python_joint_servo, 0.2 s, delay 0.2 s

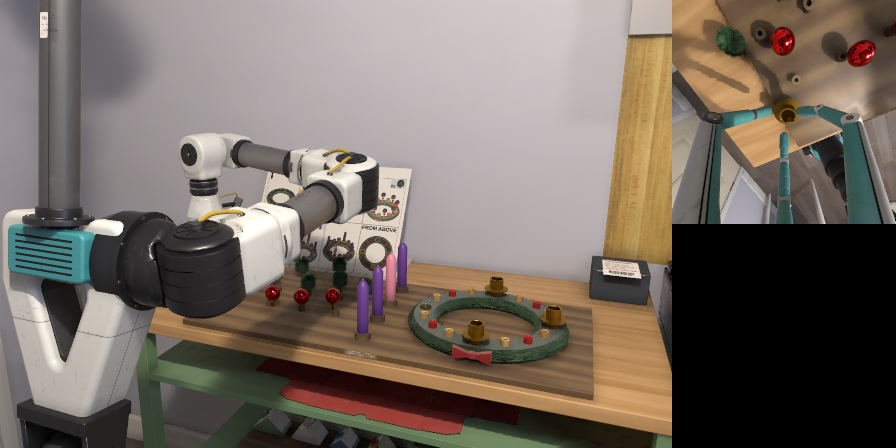R joints 106 14 -87 92 -83 95 45, 486 88 912, 0 0 -100, -83 -56 0, 43, tips 0 -28 200, 24 14 200, -24 14 199. Torso joints 231. Base. Camera -540 -656 1371, 89 38 -25, 39 -92 -1
arm.servo_j([1.857, 0.242, -1.510, 1.599, -1.443, 1.663, 0.778])
arm.gripper.move(0.043)
arm.move_thumb(0.000, -0.028, 0.200)
arm.move_index(0.024, 0.014, 0.200)
arm.move_middle(-0.024, 0.014, 0.199)
torso.move(0.231)
base.move(0.000, 0.000, 0.000)

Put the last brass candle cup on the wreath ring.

arm.servo_j([1.839, 0.261, -1.521, 1.621, -1.460, 1.648, 0.779])
